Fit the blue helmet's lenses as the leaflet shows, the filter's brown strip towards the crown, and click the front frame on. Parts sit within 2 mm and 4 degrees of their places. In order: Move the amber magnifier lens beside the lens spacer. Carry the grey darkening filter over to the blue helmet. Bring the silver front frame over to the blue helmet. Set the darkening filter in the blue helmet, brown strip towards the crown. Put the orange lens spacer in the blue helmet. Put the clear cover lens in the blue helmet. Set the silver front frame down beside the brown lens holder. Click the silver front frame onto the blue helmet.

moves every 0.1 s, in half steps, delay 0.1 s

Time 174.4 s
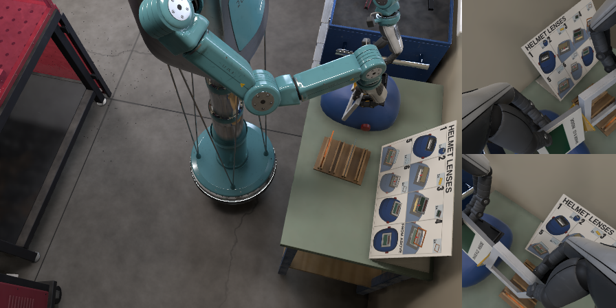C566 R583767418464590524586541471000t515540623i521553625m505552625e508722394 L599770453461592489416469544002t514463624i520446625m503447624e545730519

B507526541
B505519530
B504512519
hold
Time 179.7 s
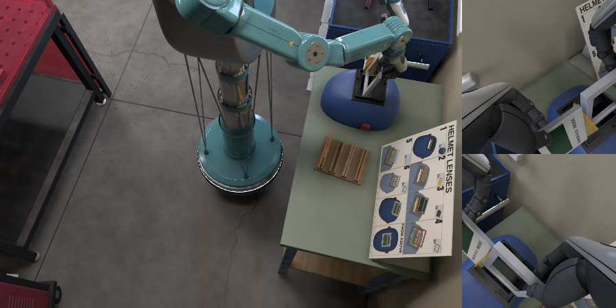C566 R604782446460591512590541484000t515540623i521552625m505552625e535712415 L614786484463590479410470531002t515463624i520446625m505446625e548728539

hold
R500498503 L498498499
R500496503m501491496e505494494 L498496499
R499496502e506494489 L498496499
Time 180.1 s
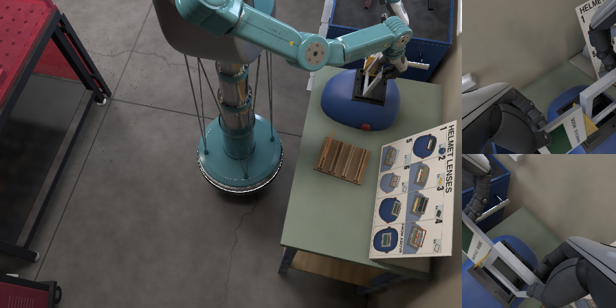C566 R604781446460591512590541484000t515540623i521552625m504552625e535712416 L614786484463590479410470531002t515463624i520446625m505446625e548728539

R497496500e503498490 L498496499
R495496504 L496498502
R494496505502502501500m500490495 L493498502
R491500505 L492500504
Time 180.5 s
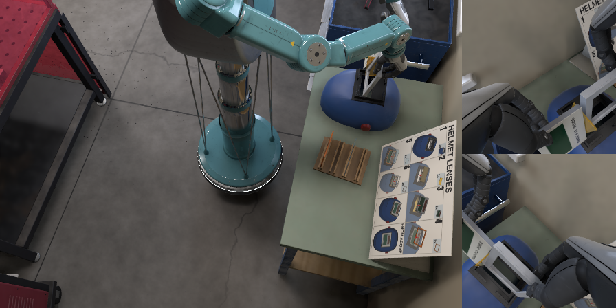C566 R603781446460591512590541484000t516540623i521552625m505552625e535712414 L613785485463590479410470531002t515463624i520446625m505446625e548728539

R492500504 L492500504
R493502502 L494500501
R496504502 L498502499
L498504499
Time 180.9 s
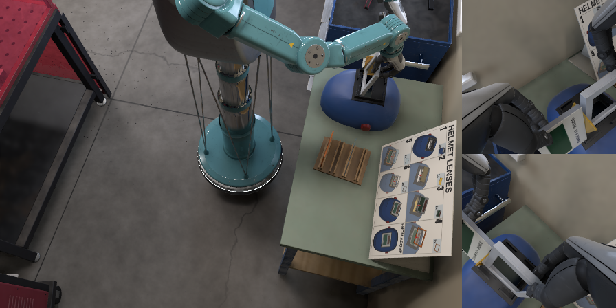C566 R602781447460591513589542484000t516540623i521552625m505552625e535713413 L612785485463590479410470531002t515463624i520446625m505446625e546729540

R499502502
hold
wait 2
R502498501 L498498499
R500496503 L498494499
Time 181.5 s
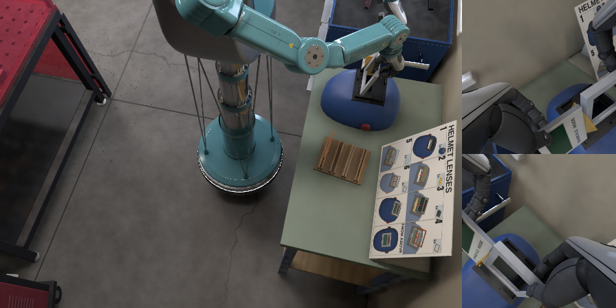C566 R601781447460591513589542484000t516540623i521552625m505552625e534713413 L612786485463590479410470531002t515463624i520446625m505446625e546729540

R500492503 L498492499
R499492502 L497492500
R496494502 L493494499
R492496504500498500500 L490496500
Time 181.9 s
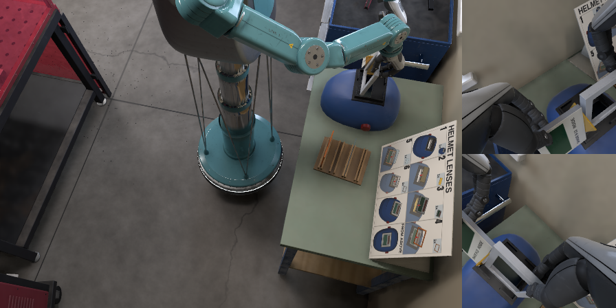C566 R601780447460591513589542484000t516540623i521552625m504552625e534713412 L612785485463590479410470531002t515463624i520446625m505446625e546729541

R492498504 L490498503
R495498504501498498500 L492498501500498500500
L494500501
R499500502
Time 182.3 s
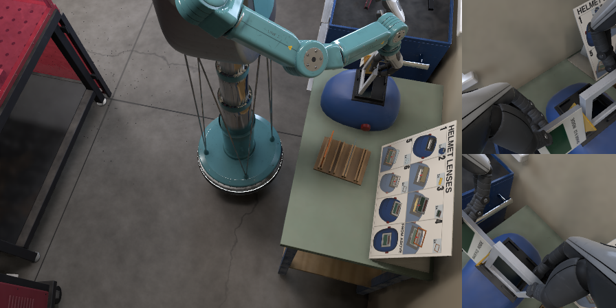C566 R600780448460591512590541485000t516540623i521552625m504552625e533714411 L610784486463590479410470530002t515463624i520446625m505446624e545730542

hold
hold
R497500500 L498500499
L496500499
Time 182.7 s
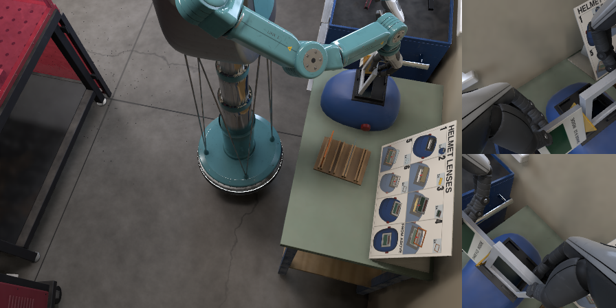C566 R600780448460591512590541485000t516540623i521552625m504552625e533714411 L610784486463590479409470530002t515463624i520446625m505446624e544730542

R496500499 L494500498
R494502501 L496502499
R496504499 L497504498
R498506499 L498506499
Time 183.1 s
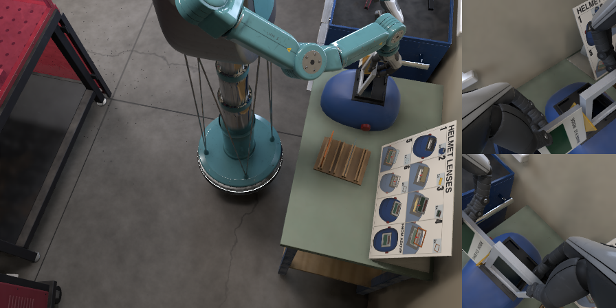C566 R599780448460591512590541485000t516540623i521552625m504552625e533715410 L609784486463590479409470530002t515463624i520446625m505446625e544731542

R500506500 L498506499
R502504501
R502502501499500502500 L500502500
R502502501497500500500
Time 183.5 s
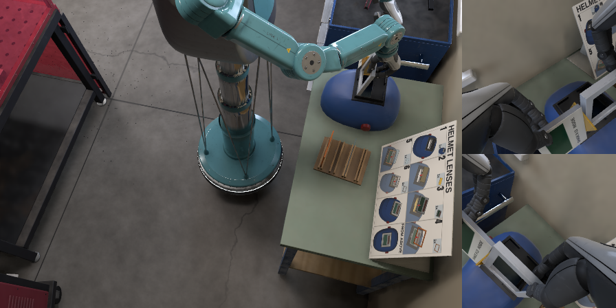C566 R599781447460591512590541485000t515540623i521552625m504552625e532715410 L609786485463590479409470530002t515463624i520446625m505446625e544731542

R500500500494500501500
R501500498494500501500 L500498500
R501500498494500501500 L500498503
R500500497496500502500 Lt508461479
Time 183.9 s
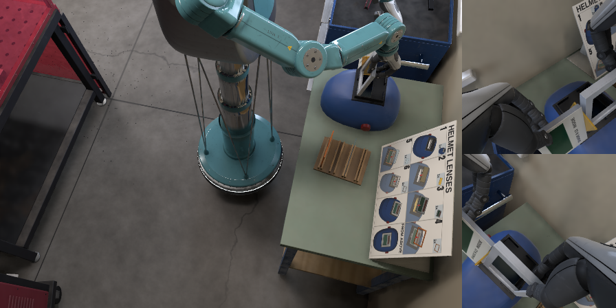C566 R599781447460591509590541484000t515540623i521552625m505552625e533714411 L609786485463590479409470530002t515463624i520446625m505446625e544731542

R501500496496500502500 L500500503
R504500495
R506500492497500500500
R506500489497500500500
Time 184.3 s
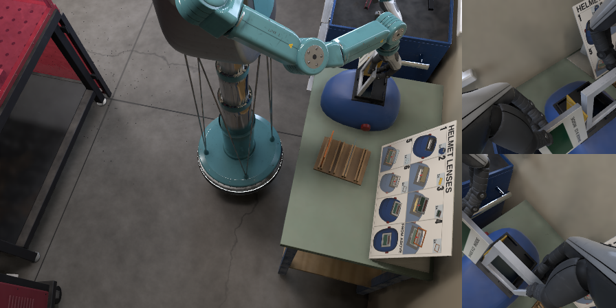C566 R599781446459591507589542482000t515540623i521552625m505552625e534713413 L609786486463590479409470530002t515463624i520446625m505446625e543731543

R505498491497500500500
R505498494
hold
hold
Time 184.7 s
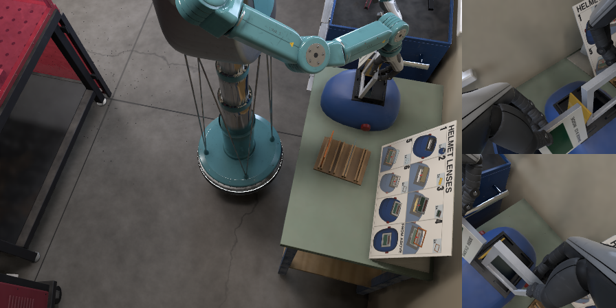C566 R600781445458591505589542482000t515540623i521552625m505552625e535712413 L609786486463590479409470530002t515463624i520446625m505446625e543731543

hold
R500500497
R501500493 L499498502
R500500490
R500500487 L499496504
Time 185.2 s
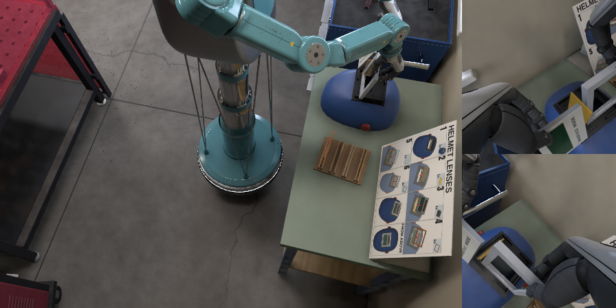C566 R600781444458591505589542482000t515540623i521552625m505552625e535712413 L609786486463590479409470530002t515463624i520446625m505446625e543731543

R499500484 L498494506
R500500480 L498492506
R499500479 L497492508
R499502479 L498492509
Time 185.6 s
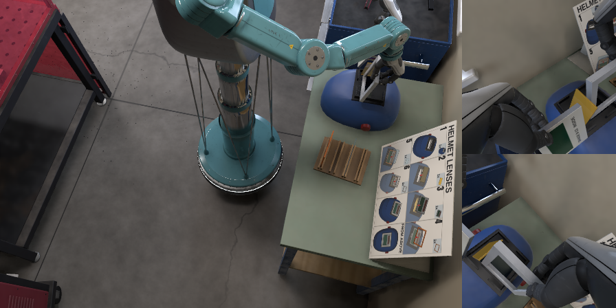C566 R600781440458591505589542482000t515540623i521552625m505552625e534713411 L608785487463590479409470530002t515463624i520446625m505446625e543731544

R499502479 L497492508
R499500479 L497490508
R499500482 L495492509499500502500
R499500482 L495492509
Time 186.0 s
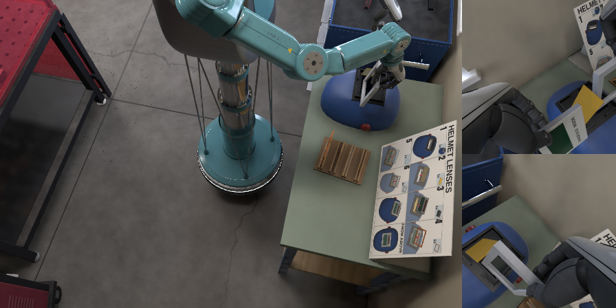C566 R600781436458591505589542482000t515540623i521552625m505552625e533713407 L608783489463590479409470530002t515463624i520446625m505446625e542731546

R500500480 L497490508
R500500480 L497490508
R500500480 L497490510
R499502479 L497490510
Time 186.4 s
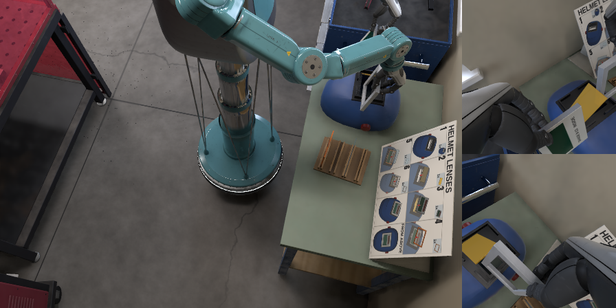C566 R600781432458591505589542482000t515540623i521552625m505552625e533713405 L607781491463590478410470530002t515463624i520446625m505446625e542731548

R499502479 L497492508
R498500480 L498492506
R499500482 L499494504
R499502484 L498496503
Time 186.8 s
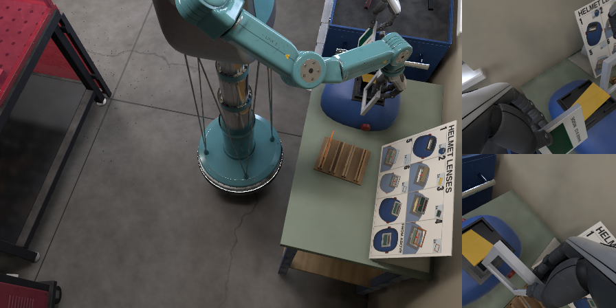C566 R600782427458591505589542482000t515540623i521552625m505552625e532713402 L606779492463590478410470530002t515463624i520446625m505446625e541731549

R500500490 L498496503
R499500494
R500500497
hold
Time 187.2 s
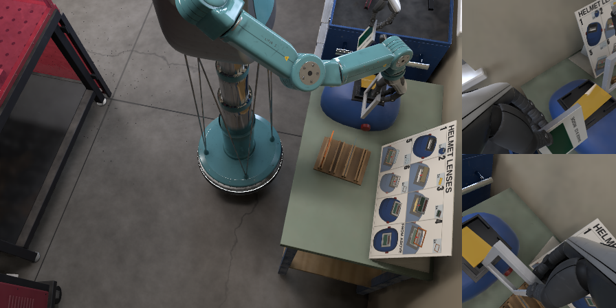C566 R600782425458591505589542482000t515540623i521552625m505552625e531713401 L606778493462590478410470530002t515463624i520446625m505446625e541731550

hold
hold
R500500497
R501502496
R499502494
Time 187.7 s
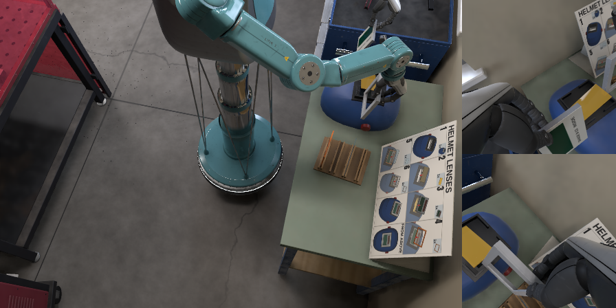C566 R600782424458591505589542482000t515540623i521552625m505552625e531713401 L606778493462590478410469530002t515463624i520446625m505446625e541731550

hold
R498502496t504534481i497476487
R498502496 Lt506462479i499524487m500513493
R496500495
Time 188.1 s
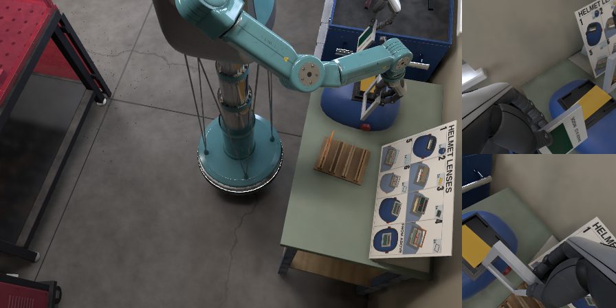C566 R599782423458591505589542482000t515540623i522552625m505552625e531714400 L606778493462590478410469530002t515463624i520446625m504446625e541731550

R498500496i497478488
R498500496 Lm503510495
R500500497
R500500497
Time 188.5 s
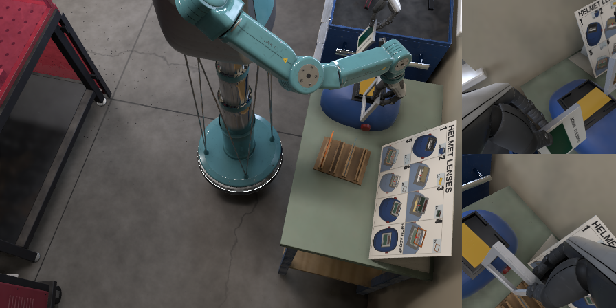C566 R599782422458591505589542482000t515540623i521552625m505552625e530714399 L606778493462590478410469530002t515463624i520446625m502447624e541731550

R501500496i497477487m500489494 Lm503511494
R499500494
R498498493
R496496492i497478488m502492496 Lm500513493
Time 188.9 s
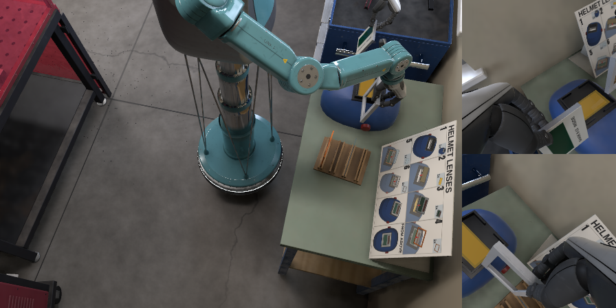C566 R599782421458591505589542482000t515539623i522552624m503552625e530714399 L606778493462590478410469530002t516463624i521446625m505446625e541731550

R496494489
R497494488
R495492486m500489494
R494490485e496494479 Lt505462480m503511494
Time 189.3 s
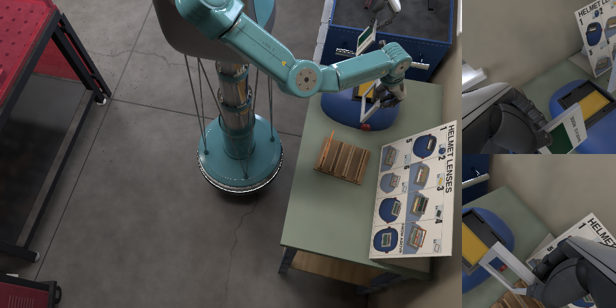C566 R598781419458591505589542482000t515540623i522552624m505553625e529714397 L606778493462590478410469530002t515463624i520445625m502447624e541731550

R491488485
R490486487i497477488m502492497
R490490490 Lm501513493
R493494492
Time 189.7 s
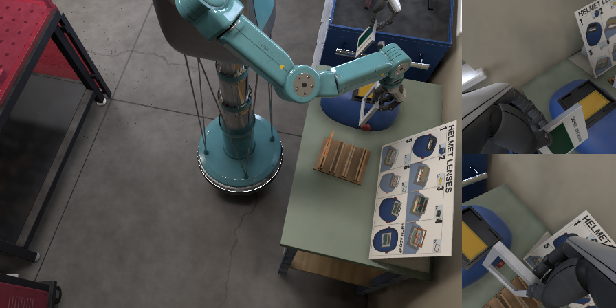C566 R596779416459591505589542482000t515539623i522552625m502553625e528713392 L606778493462590478410469530002t515463624i521446625m505446625e541731550

R496496495m502490495
hold
hold
hold
hold
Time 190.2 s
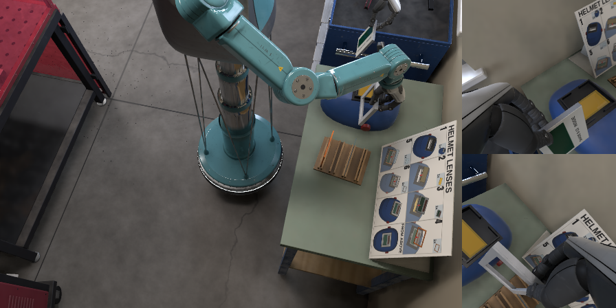C566 R596778415458591505589542482000t515539623i522552625m504553625e527713390 L606778493462590478410469530002t516463624i521446625m507446625e541731550

R502500501i497478488m501489494 Lm498514492
hold
hold
Lt505461479m496515491
hold
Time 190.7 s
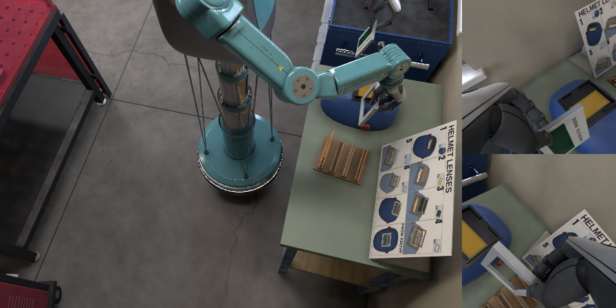C566 R596778416458591505589542482000t515539623i521552625m503552625e527713391 L606778493462590478410469530002t516464625i521446625m509446625e541731550

hold
Lm501512493
L500500503m502511494 B500499500
L501500506 B500498500
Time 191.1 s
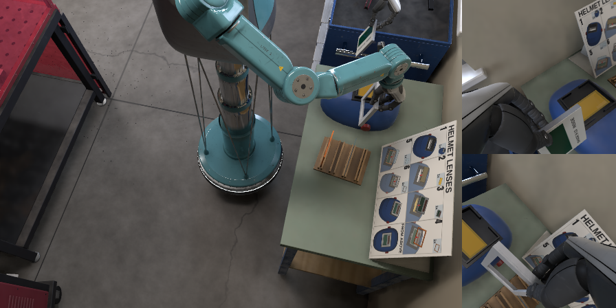C566 R596778416458591505589542482000t515539623i521552625m503552625e527713391 L606778493462590478410469530002t515463624i520446625m503447624e541731550

R501500498 L502500507m500513493 B500497500
L501498508 B500495500
Ri497477487m502490495 L501498511 B500494500
L501500511m504510495 B500494500
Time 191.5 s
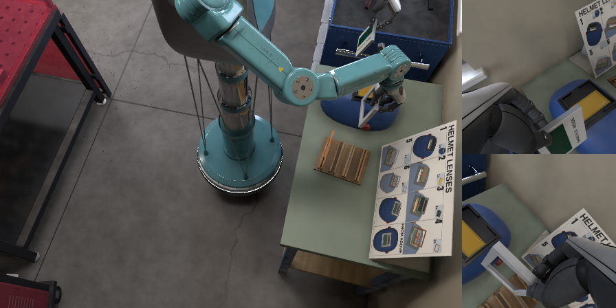C566 R596778414458591505589542482000t515539623i521552625m503552625e527713389 L606778493462590478410470530002t514463624i520446625m501447624e541731549

L503500512 B500493500
L504500518 B500491500
Rt504535481i497478488m501488494 L505498519m501513493 B501490500
L505498519 B501490500
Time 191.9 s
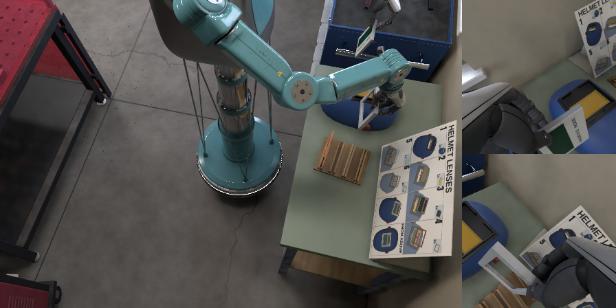C566 R595778411458591505589542482000t515539623i522551624m504553625e526713386 L606779493462590478410470530002t515463624i521446625m505446625e540731548

L504500521m499514492 B500489500
L504500524 B500488500
L503498525 B500488500
L505498526m504509495 B500487500
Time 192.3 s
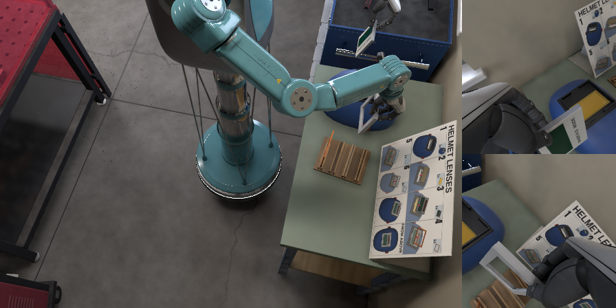C566 R594778406458591505589542482000t515539623i521551624m504552625e525713381 L606778493462590478410470530002t515463624i520446625m501447624e539730546

L506500528 B500486500
L506500528m503511495 B501485500
L505500529m501513493 B501485500
L506500532 B500485500
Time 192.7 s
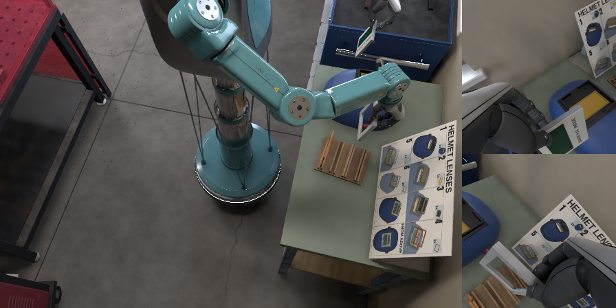C566 R593778400458591505589542482000t515539623i521551624m504552625e524713375 L606778493462590478410470530002t515463624i521446625m504446625e537730543

L506500532 B500484500
L507500533m503511495 B500484500
L508500532 B500484500
L507498531 B501483500
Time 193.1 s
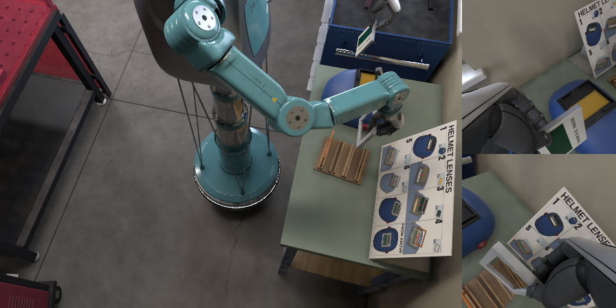C566 R591778393458591505589542482000t515539623i521551624m504552625e522713368 L606778493462590478410469530002t515463624i520446625m501447624e536728539

L507500533 B501483500
L507500533 B500483500
L507498533 B500484500
L504498534 B501484501
